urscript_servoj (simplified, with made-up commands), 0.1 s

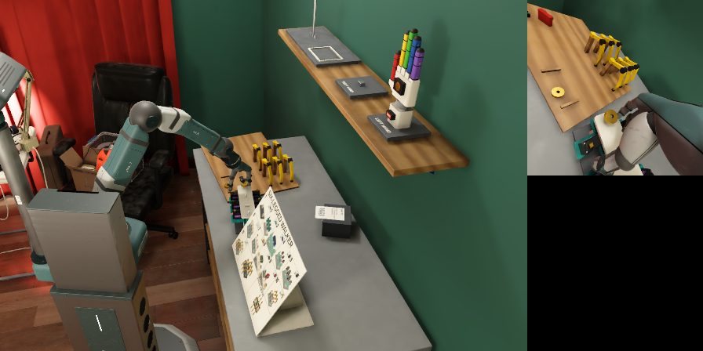R joints 48 28 106 19 0, 439 -398 123, -11 13 -99, 66 -73 -17, 52, tips 15 3 124, 15 96 124, 7 43 74. Torso joints 602. Base. Camera -1068 -619 1258, 81 7 -58, 8 -100 0
servoj([0.8371, 0.4862, 1.8540, 0.3250, -0.0005])
rq_move(116)
set_thumb([0.015, 0.003, 0.124])
set_index([0.015, 0.096, 0.124])
set_middle([0.007, 0.043, 0.074])
set_torso([0.602])
set_base([0.000, 0.000, 0.0000])

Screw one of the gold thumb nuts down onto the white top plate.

servoj([0.8419, 0.4547, 1.9090, 0.3053, -0.0042])
rq_move(122)
set_thumb([0.015, 0.002, 0.124])
set_index([0.015, 0.092, 0.125])
set_base([0.000, 0.000, 0.0002])
